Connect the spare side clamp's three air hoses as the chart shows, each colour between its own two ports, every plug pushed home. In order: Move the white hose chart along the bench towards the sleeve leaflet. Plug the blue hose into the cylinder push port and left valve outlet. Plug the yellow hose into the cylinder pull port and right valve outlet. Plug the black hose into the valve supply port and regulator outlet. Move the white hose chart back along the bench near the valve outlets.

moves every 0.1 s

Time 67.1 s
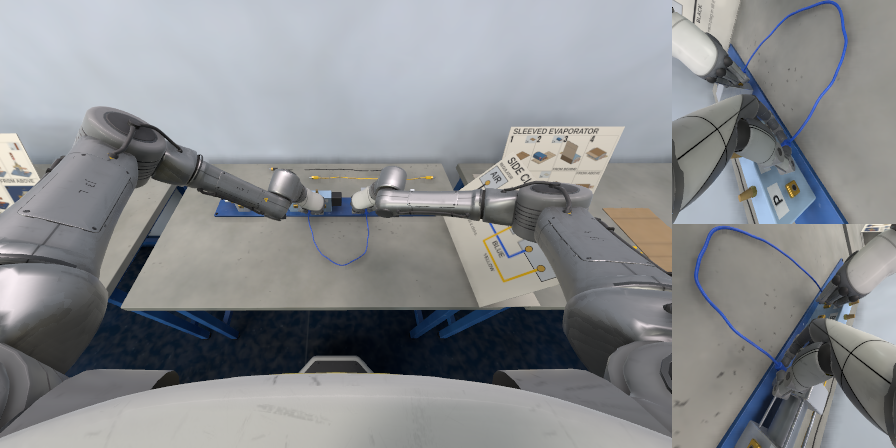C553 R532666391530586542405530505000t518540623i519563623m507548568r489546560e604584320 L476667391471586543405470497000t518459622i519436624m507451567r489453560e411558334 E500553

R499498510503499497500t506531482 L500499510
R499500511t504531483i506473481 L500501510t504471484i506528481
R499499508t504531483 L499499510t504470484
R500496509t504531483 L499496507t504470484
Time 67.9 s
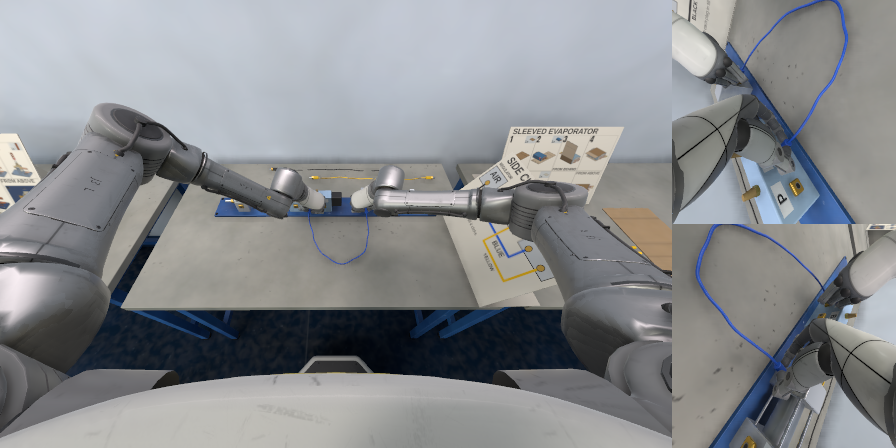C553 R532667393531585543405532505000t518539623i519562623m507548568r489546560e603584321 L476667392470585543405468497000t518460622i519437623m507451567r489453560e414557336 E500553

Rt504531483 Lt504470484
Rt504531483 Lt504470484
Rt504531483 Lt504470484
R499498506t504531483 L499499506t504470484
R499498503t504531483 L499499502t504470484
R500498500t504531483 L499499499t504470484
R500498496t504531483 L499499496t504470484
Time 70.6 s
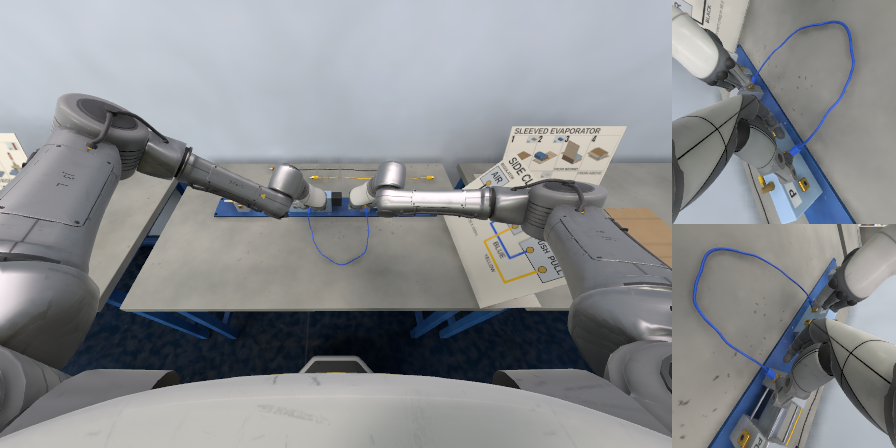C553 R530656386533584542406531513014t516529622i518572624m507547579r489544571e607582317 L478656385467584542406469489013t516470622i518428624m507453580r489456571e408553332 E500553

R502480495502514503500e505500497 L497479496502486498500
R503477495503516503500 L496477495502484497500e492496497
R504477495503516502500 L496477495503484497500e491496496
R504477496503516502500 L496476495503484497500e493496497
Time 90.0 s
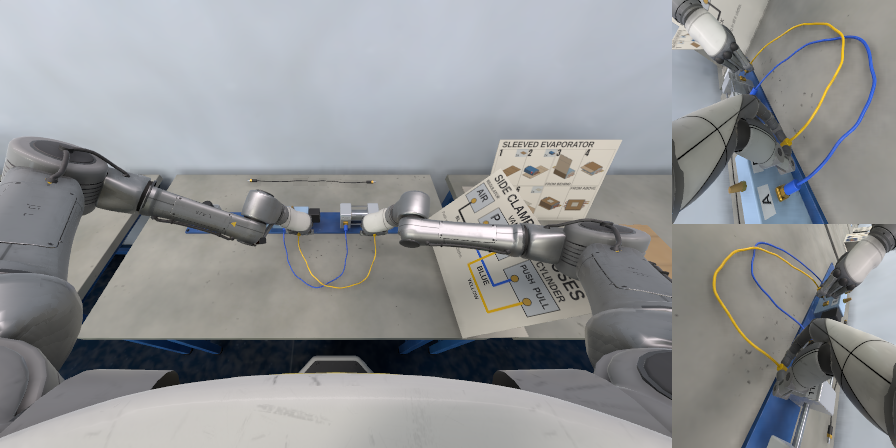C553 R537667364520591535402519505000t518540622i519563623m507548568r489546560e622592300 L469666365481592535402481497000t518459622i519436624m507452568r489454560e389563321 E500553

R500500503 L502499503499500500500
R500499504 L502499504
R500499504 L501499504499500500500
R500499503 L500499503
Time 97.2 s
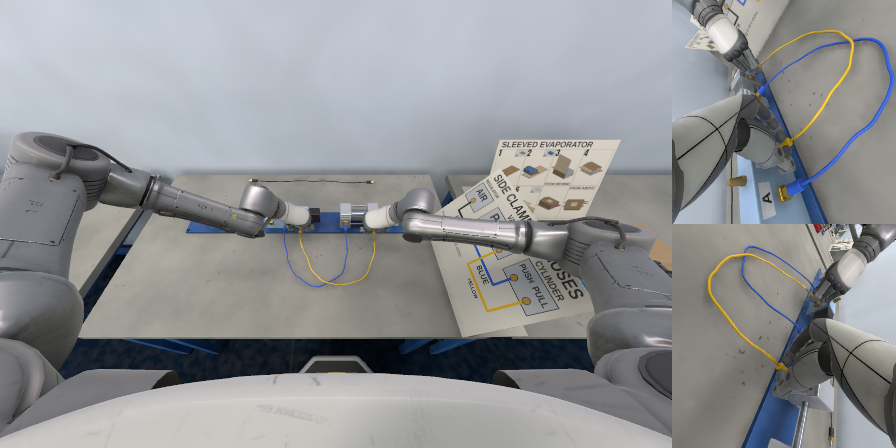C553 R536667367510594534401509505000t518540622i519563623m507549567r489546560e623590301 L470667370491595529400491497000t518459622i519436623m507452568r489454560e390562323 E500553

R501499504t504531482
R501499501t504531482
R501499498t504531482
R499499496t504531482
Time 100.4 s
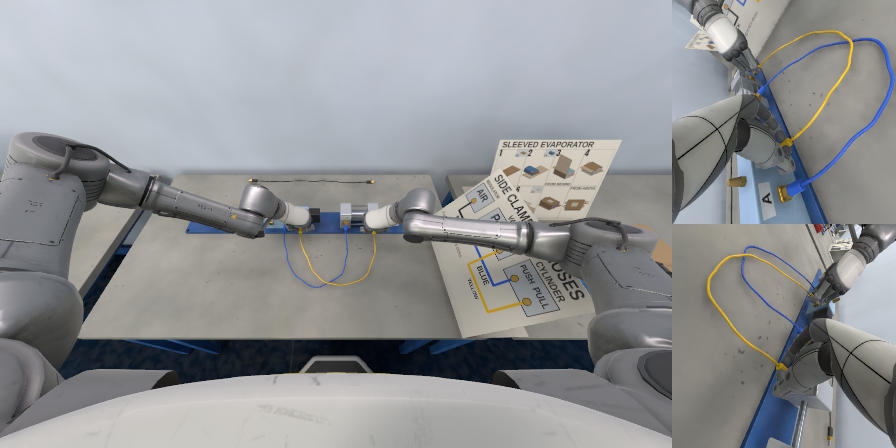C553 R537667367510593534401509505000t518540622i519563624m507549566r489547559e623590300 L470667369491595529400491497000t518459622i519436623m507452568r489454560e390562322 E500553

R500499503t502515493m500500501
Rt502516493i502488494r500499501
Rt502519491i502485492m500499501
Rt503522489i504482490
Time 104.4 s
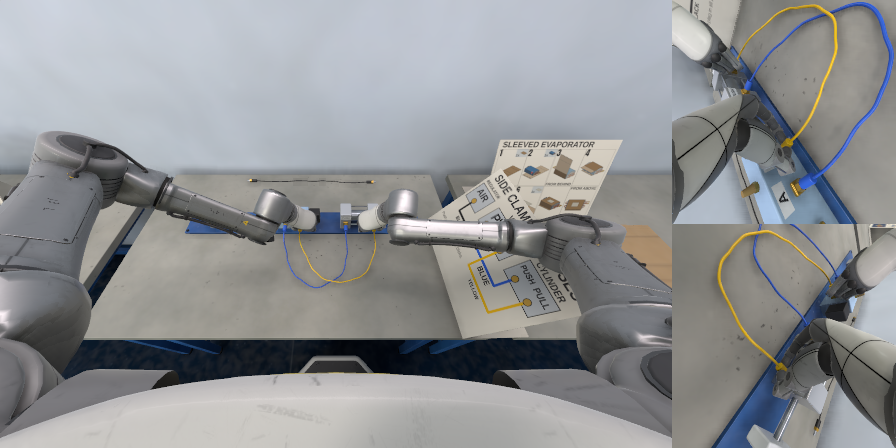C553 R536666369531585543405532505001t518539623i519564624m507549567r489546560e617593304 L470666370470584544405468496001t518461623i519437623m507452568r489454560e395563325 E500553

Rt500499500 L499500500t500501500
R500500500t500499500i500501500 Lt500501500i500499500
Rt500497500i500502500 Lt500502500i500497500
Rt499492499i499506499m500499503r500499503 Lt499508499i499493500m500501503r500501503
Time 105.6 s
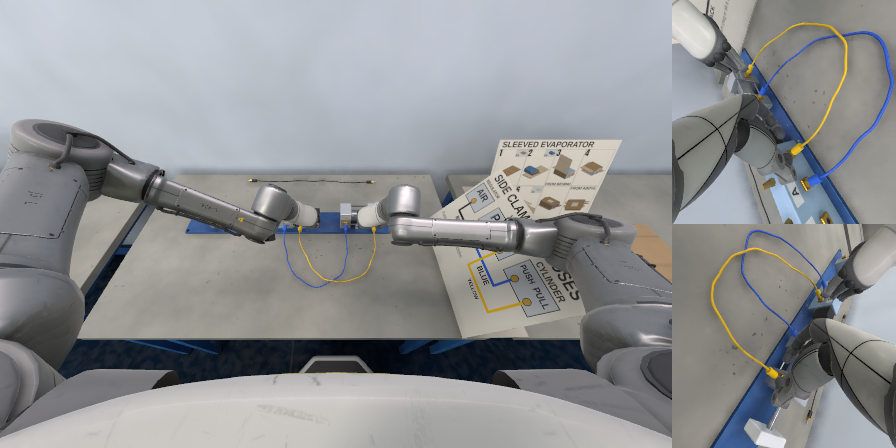C553 R535656365534584542406531514014t516529622i518572624m506547580r489543571e619591304 L471656366467584542406469488014t516471622i518428623m507453580r489456571e393558325 E500553

R503479495502515503500 L497479495502485497500
R503477495503516503500 L496477495503484497500
R504476496503516502500 L496477495503484497500
R504476496503516502500e499500501 L496477496503484498500
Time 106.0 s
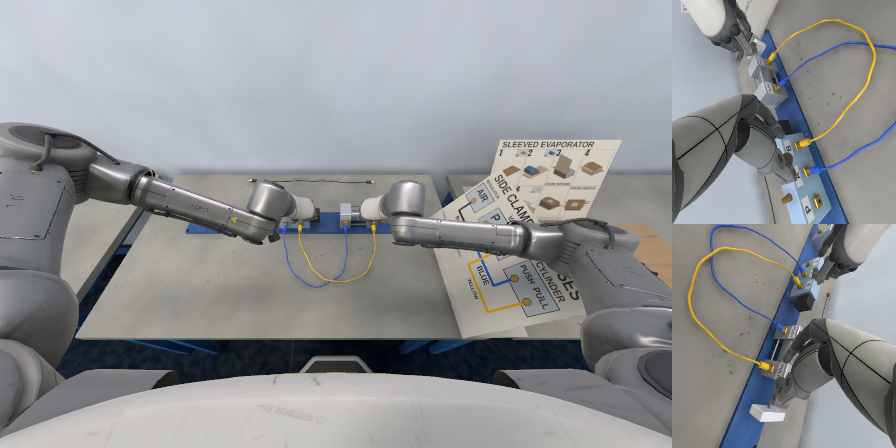C553 R537646363539584536411526537014t516529622i518572624m506547580r489543571e620593302 L469646364462585537410475464014t516471622i518428623m507453580r489456571e389557322 E500553

R504477496503516502500e498499502 L496477497503484498500
R504479496502515502500 L496478497502485498500
R503481496502513502500 L497481497502487498500
R502486497502510501500 L497486497502490499500
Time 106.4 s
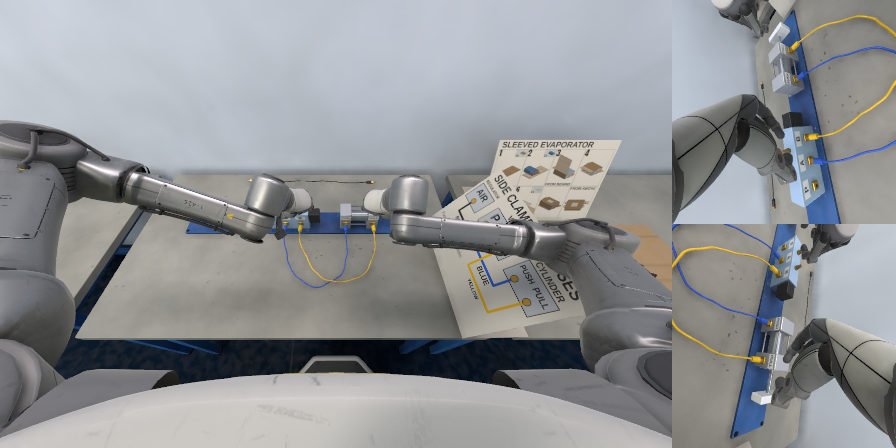C553 R539638362543585530420521556014t516529622i518572624m506547580r489543571e619593302 L468638363458585531419480445014t516471622i518428623m507453580r489456571e387556321 E500553

R501490498501506501500 L498491497501494499500
R500495499500503500500 L499495498501497500500
R500498499
L501499499500500500500
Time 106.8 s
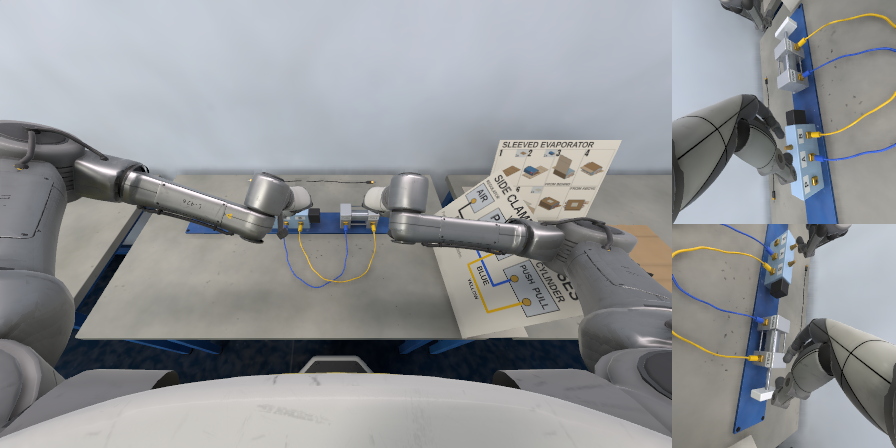C553 R539636361544585529422520560014t516529622i518572624m506547580r489543571e619593303 L467636363457585530421480442014t516471622i518428623m507453580r489456571e387556321 E500553

hold
hold
B506503500
B517508501
B528513501
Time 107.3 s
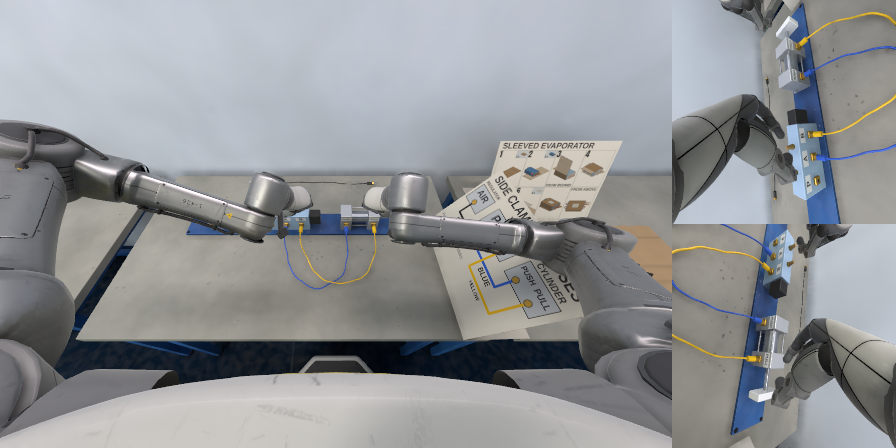C553 R539636362544585529422520560014t516529622i518572624m506547580r489543571e617593305 L467635364457585530421481442014t516471622i518428623m507453580r489456571e386556324 E500553

B535517501
B537517502
B532515502
B521510501
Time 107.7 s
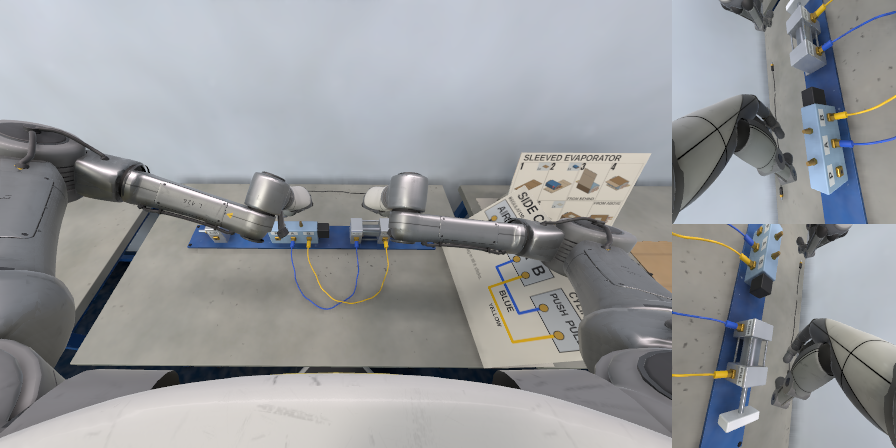C553 R539637361545585528422521559014t516529622i518572624m506547580r489543571e619593301 L468637362457585529421480442014t516471622i518428623m507453580r489456571e388555319 E500553

R503496493
hold
hold
hold
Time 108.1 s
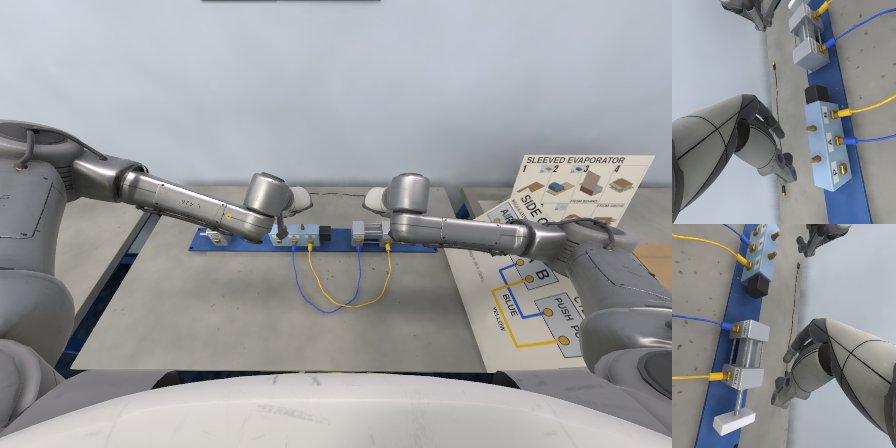C553 R539636361544585529422520560014t516529622i518572624m506547580r489543571e618593304 L467635363457585530421481442014t516471622i518428623m507453580r489456571e387556322 E500553

R498502504500500500500
hold
hold
hold
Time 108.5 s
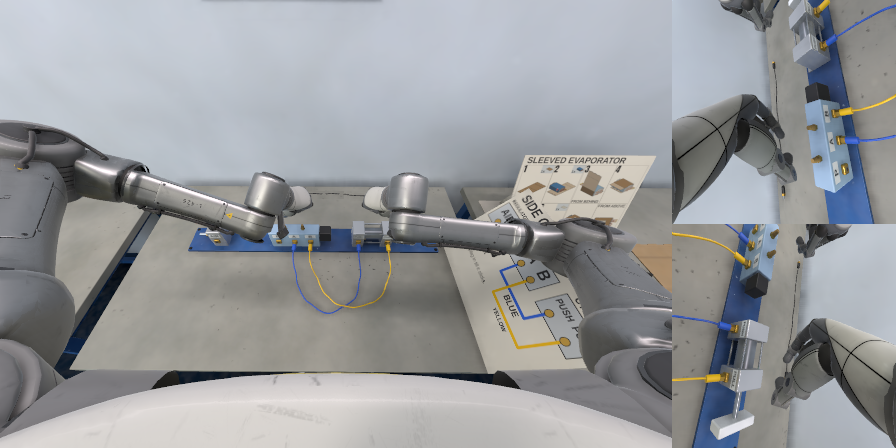C553 R539636361544585529422520560014t516529622i518572624m506547580r489543571e619593302 L467636363457585530421480442014t516471622i518428623m507453580r489456571e388556321 E500553

hold
hold
R501500506500503500500 L495500506500497499500
R502499513501506501500 L489500514501494499500
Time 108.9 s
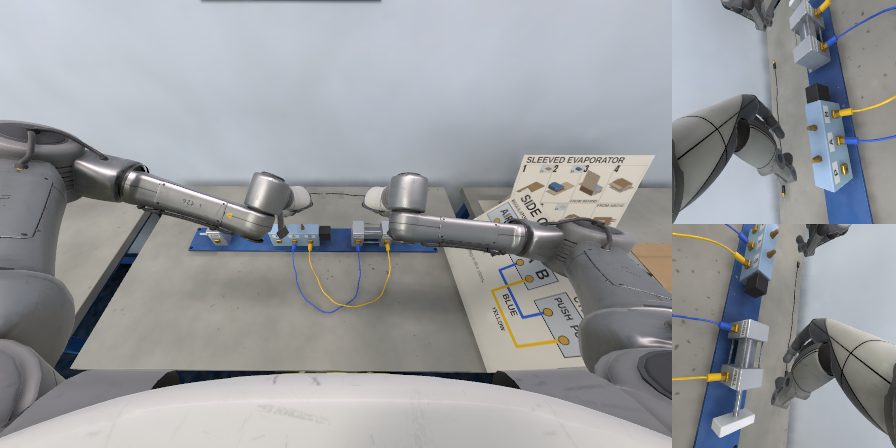C553 R539636363545585528423520561014t516529622i518572624m506547580r489543571e618593303 L466636364457585529422481441014t516471622i518428623m507453580r489456571e387556321 E500553

R503499521502510502500 L482499523502491498500
R504499527503513503500 L477498530502488498500
R505498533503516503500 L473498535503485497500
R507498536503517503500 L470499539503483497500e500500500
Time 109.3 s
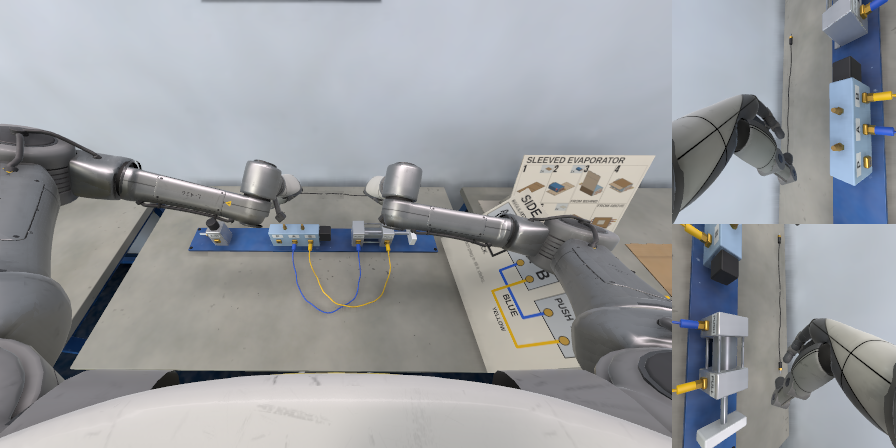C553 R541636374546586522436516575014t516529622i518572624m506547580r489543571e613595306 L457636377455586524433485427014t516471622i518428623m507453580r489456571e385556319 E500553

R507498537503517503500 L469499540503483497500
R507498537504517503500 L470498540503483497500
R507498537504518503500 L469498540504483497500
R507499537504518503500e476499515 L469499539504483497500
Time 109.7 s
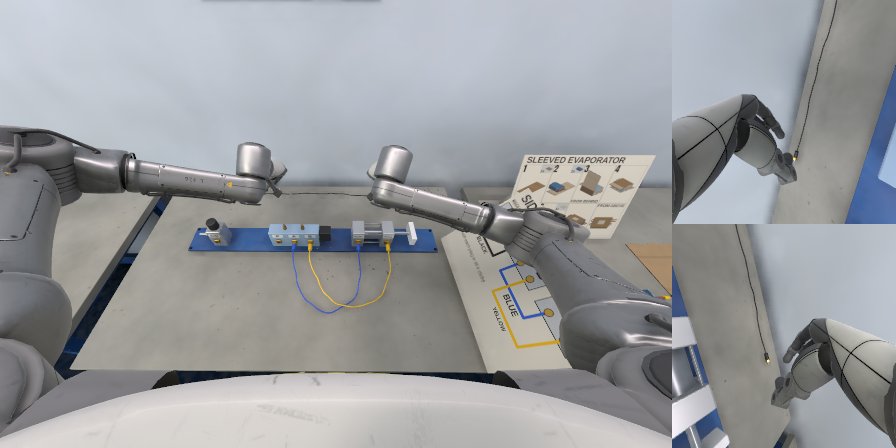C553 R545636390547588512457510590014t516529622i518572624m506547580r489543571e605596311 L444636394454588515454491412014t516471622i518428623m507453580r489456571e385557319 E500553

R507500535504518502500 L470500538504483498500
R506503533504517502500 L471502538504484498500e514507509
R505507530504517503500 L475507534503484497500
R505510527504516503500 L478511529503485497500
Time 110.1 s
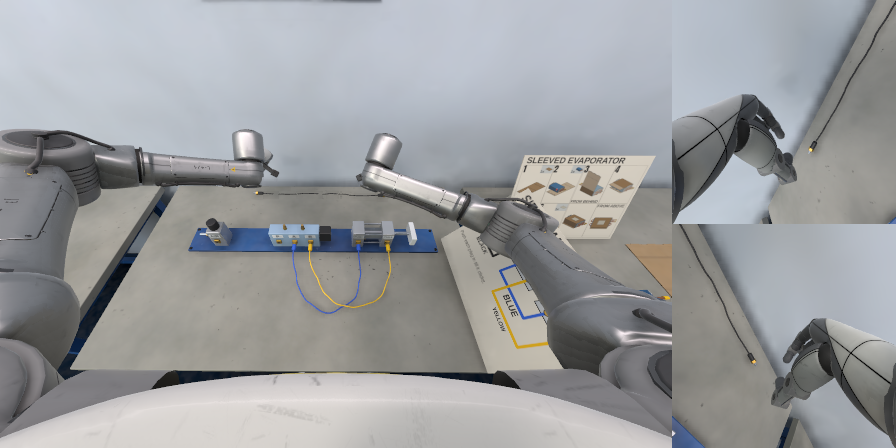C553 R548639404545589503482505598014t516529622i518572624m506547580r489543571e594596317 L432638411456589506477495403014t516471622i518428623m507453580r489456571e390560322 E500553

R506516524504512502500 L482518523503489499500
R505522522503507501500 L485522519503493500500
R504526519502505501500 L488526515502495500500
R504528516502505501500 L491529512502495499500
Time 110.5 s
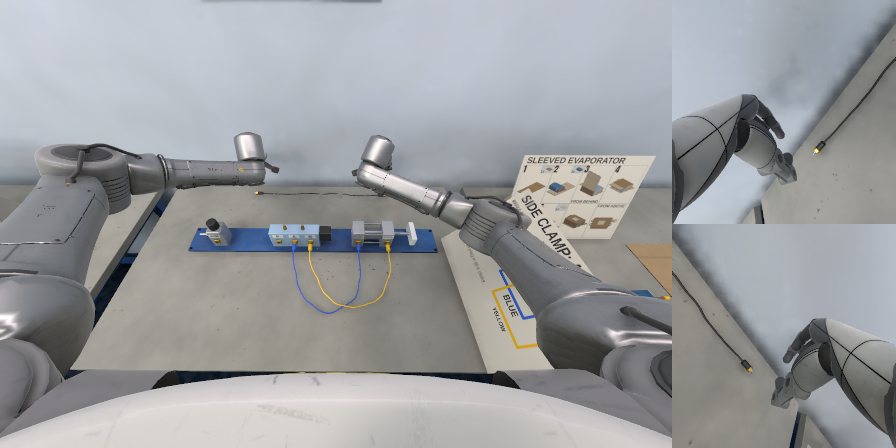C553 R550648414543590499496503600014t516529622i518572624m506547580r489543571e584598319 L424648420457590502490498400014t516471622i518428623m507453580r489456571e397568324 E500553

R503531513502505501500 L493532510502495499500
R502531511502504501500 L494531508502496500500e524524505
R502526508502503500500 L495526506502497500500
R502519505502503500500 L497519504501498500500
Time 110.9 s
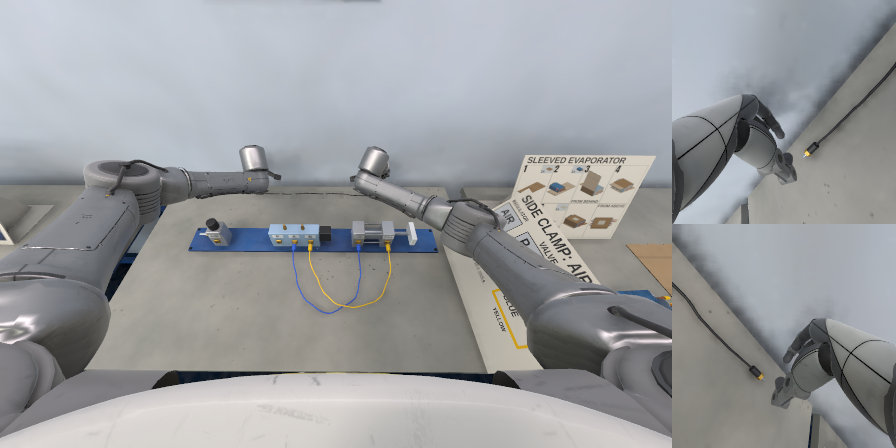C553 R551661420543590497503501600014t516529622i518572624m506547580r489543571e574601320 L421661424458591501497499400014t516471622i518428623m507453580r489456571e404577325 E500553

R501509502 L499510501501499500500
L501502499
R501499498
hold
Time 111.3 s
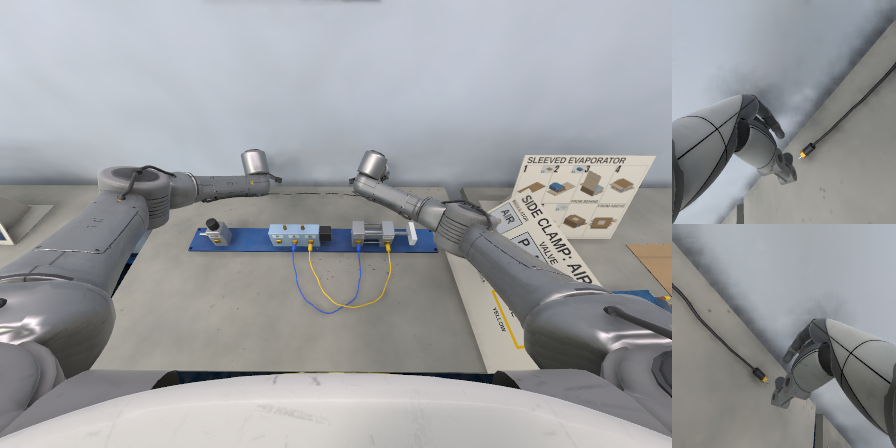C553 R551664421542591498505500600014t516529622i518572624m506547580r489543571e572601320 L421664425458591501498500400014t516471622i518428623m507453580r489456571e406580325 E500553

hold
hold
hold
R501508498500499500500 L501509498
R501518498500498500500 L501518498500501500500
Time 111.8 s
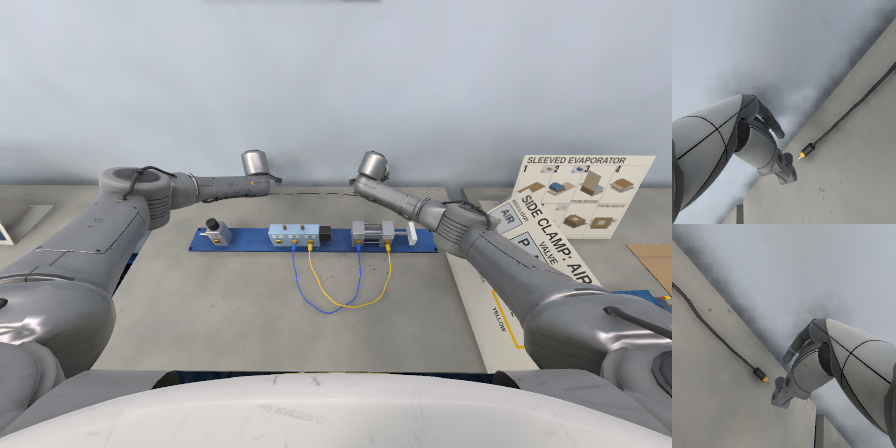C553 R551665421543590498504500600014t516529622i518572624m506547580r489543571e572602320 L421665425458591501498500400014t516471622i518428623m507453580r489456571e407581325 E500553

R500524498500497501500 L501523499500502500500
R500522498501497501500e489504499 L501522499500502500500
R501516498 L501517498
R500510498 L501511498501501500500
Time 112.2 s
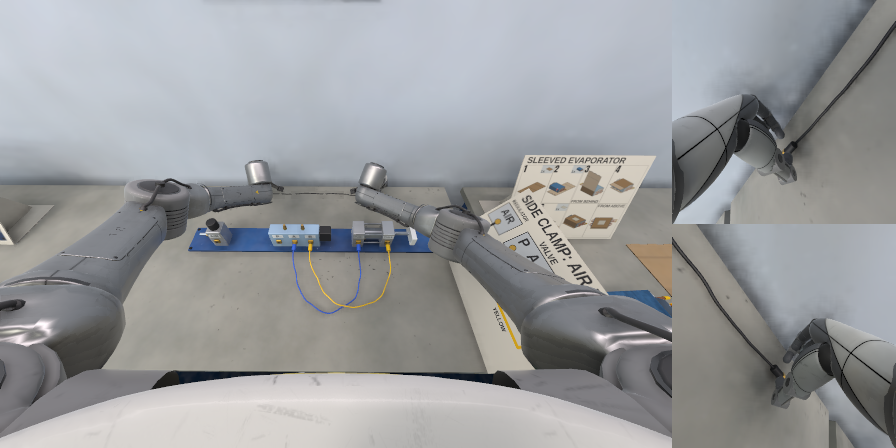C553 R551675420542591500501500600014t516529622i518572624m506547580r489543571e569604318 L421675425458591501496499400014t516471622i518428623m507453580r489456571e412588324 E500553

R500508497 L501507498
R500507498 L500506498
R501504498
L501501498i500501501
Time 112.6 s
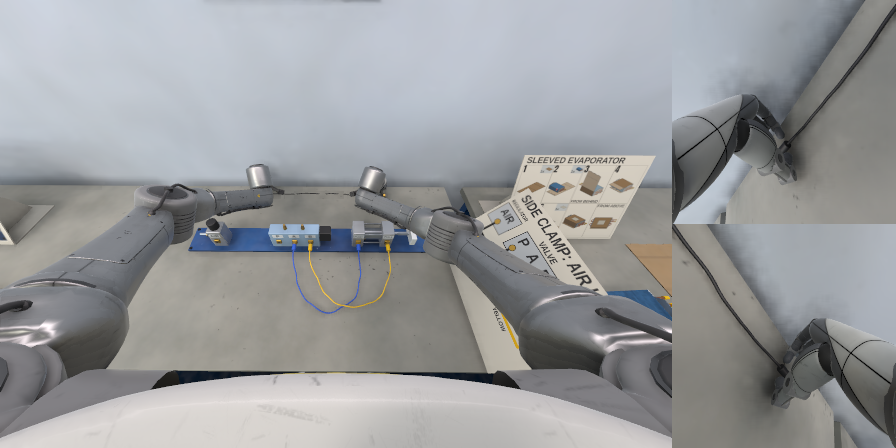C553 R551678421542591500501500600014t516529622i518572623m506547580r489543571e566605318 L421678426458591502495500400014t516471622i518428623m507453580r489456571e415590324 E500553

hold
Ri500500501
hold
Rt500501500
Rt500502500i500499501 Lt500499500i500501500
Rt501505500i501496500 Lt501496500i501504500
Rt501505500
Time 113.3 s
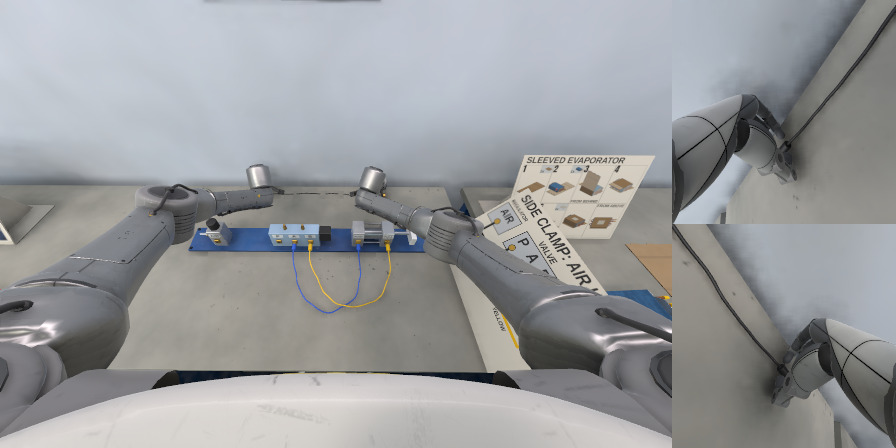C553 R551678421542591500501499600012t517531622i518571623m506547580r489543571e566605319 L421678426458591503495501400012t516470622i518429623m507453580r489456571e415590324 E500553

Rt501505500i501495500 Lt501496500
Rt501505500 Lt500496500i500504500
Rt501505500i500496500 Lt500496501i500504501
Rt501505500i500495500 Lt501496501
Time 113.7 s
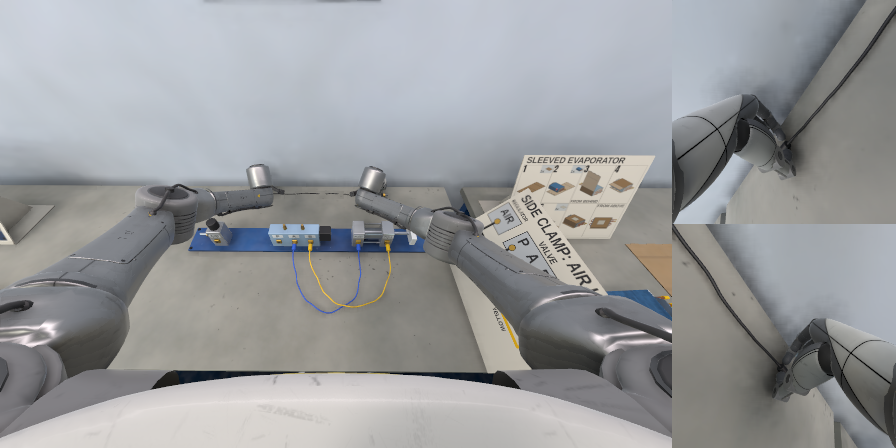C553 R551678421542591501501499600004t518538622i518568623m507547580r489543571e566605318 L421678426458591503495501400006t517464622i518432623m507453580r489456571e415590324 E500553

Rt501505500 Lt501495500i501504500
Rt501505500i501496500 Lt501494500i501505500
Rt500505498i501495498 Lt501494500i501505500
Rt501516493i503484492m500500498r500501497 Lt500499500i500501500
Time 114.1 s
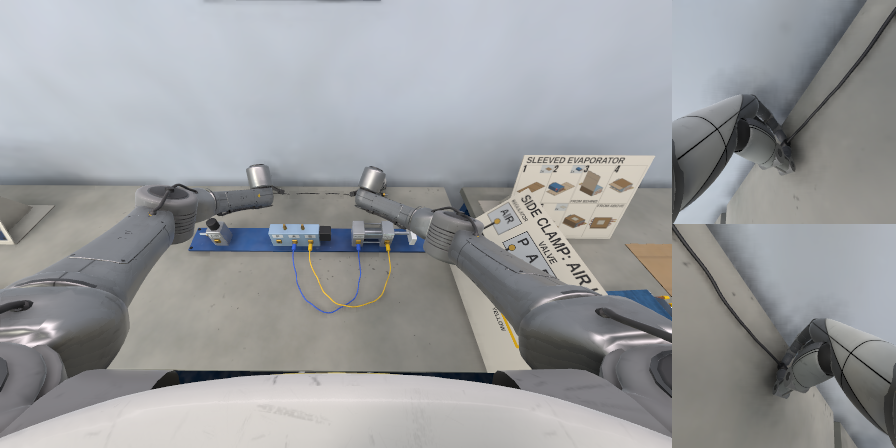C553 R551678421542591500501499600000t518541622i518567624m507547580r489543571e566605319 L421677426458591503495501400000t518460623i519434624m507453580r489456571e415590325 E500553

Rt503525486i505474484m500500496r500500497 Lt501489495i502512494m500500498r500500499
Rt503529485i506473483r500500497 Lt502478488i504522487m500500496r500500497
Rt504529484m500500497r500500497 Lt504470483i506528481
Rt503529484m500500497r500500497 Lt503470484i505526483m500500497r500500497
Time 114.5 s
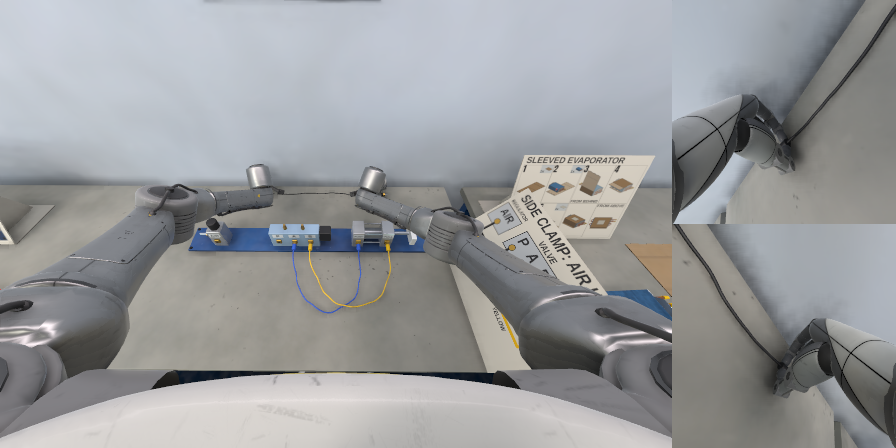C553 R551678421542591500501499600000t518542622i519565622m507547576r489543568e566605319 L421678426458591502495501400000t518459622i520436622m507453577r489456569e415590325 E500553

Rt504529484m500500497r500500497 Lt504470484m500500497r500500497
Rt504529484m500500497r500501497 Lt504470484m500500497r500500497
Rt504529484m500500497r500501497 Lt504470484m500500497r500499497
Rt504529484m500500497r500501497 Lt504470484m500500497r500499497
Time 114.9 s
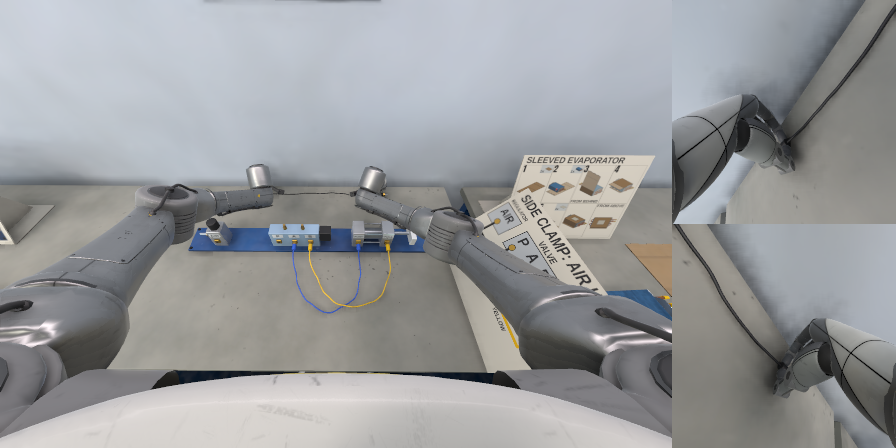C553 R551678421542591500501500600000t518541622i519565622m507547572r489544563e566605319 L421678426458591502495500400000t518459622i520436623m507452573r489456565e415590325 E500553

R500499498t504529484m500500497 L501500498t504470484m500500497r500499497
R499493498t504529484m500501498r500501498 L502493498t504470484m500500497r500499497
R498485499t504529484m500501498 L503485498t504470484m500500497
R498476498500498500500t503525487i505477487m500501498r500501499 L503476497500501500500t504472485i505525485m500499498r500499498e490483504
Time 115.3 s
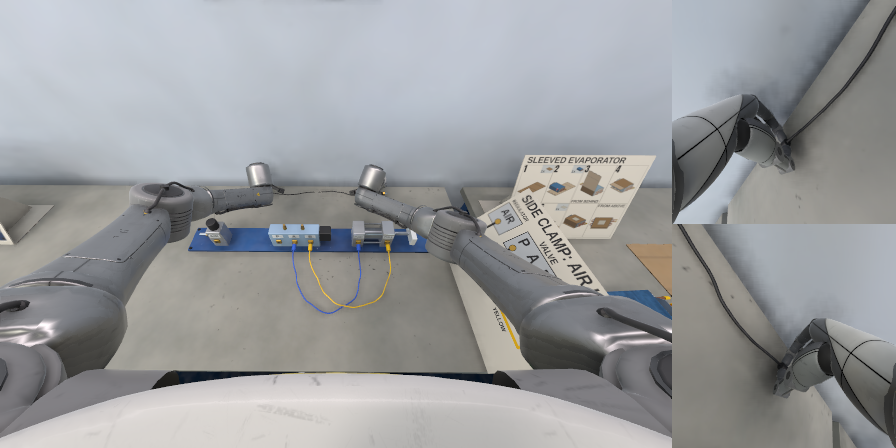C553 R550675420542591500501500600000t518541622i519565622m507548569r489545561e568604318 L422675425458591502495500400000t518459622i519436623m507452569r489455561e413588324 E500553

R497470497499496500500t502520491i504482491m500501498r500501498 L504470497500504500500t503478489i504520489m500499498r500499498e487478505
R496462497499494500500t501515493i502486494m500501498 L506461497499506500500t502483492i503515493m500499498r500499498
R494454498499492500500t502517492i501484492m500501499r500501499 L507454497498508500500t502481491i503516492r500499499
R493449499499490499500t502520490i498481489e519480509 L507449498498510500500t503478489i504519490
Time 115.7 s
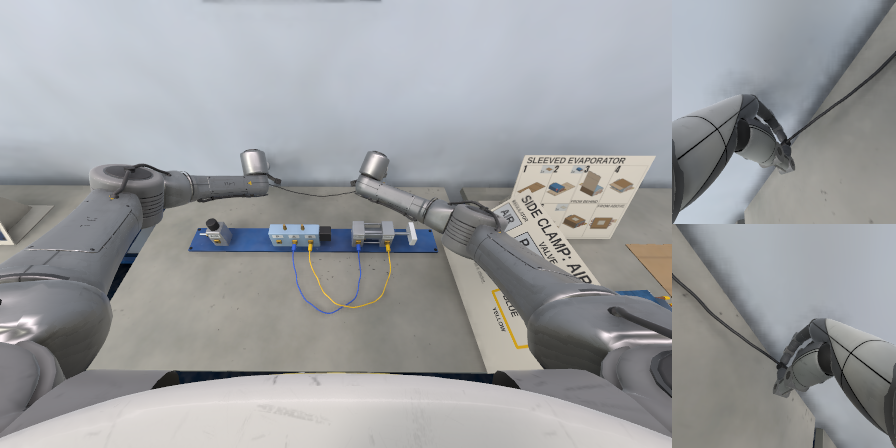C553 R548660420542591503492500600000t518542622i520565623m507549566r489547559e578601319 L424660425458591505487500401000t518459622i520436623m507451567r489453559e403576325 E500553

R492447499498489499500t503524488i503478487m500500501r500500501e517477511 L507446498499510500500t503476487i504522487m500500501r500500501
R491447496498489500500t504526486i503475485e515477510 L506446495499510500500t503473485i505524485
R489448493498489500500t504528484i503473482e514478507 L505448491498511500500t504470483i506527483
R484453484498488500500t504529484e513482505 L499453483498513500500t504470483
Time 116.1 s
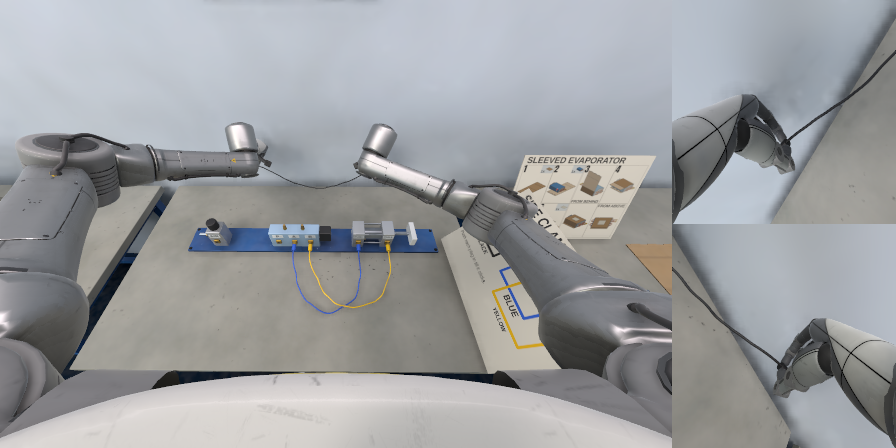C553 R544637419542590509475502597000t518542622i519565623m507549567r489547560e587591322 L427637423459590511471498404000t518459622i519436623m507451568r489453560e393560323 E500553

R478460475498488500500t505529483i506473483e511487503 L493461474498513500500t504471483
R473472466498488500500t505530483i506474483e508494500 L486472465498512500500t504471483
R469484461498488500500t505530483e505500498 L482483459497511500500t504470483
R469493458498489500500t505530483 L479493456497511500500t504470483
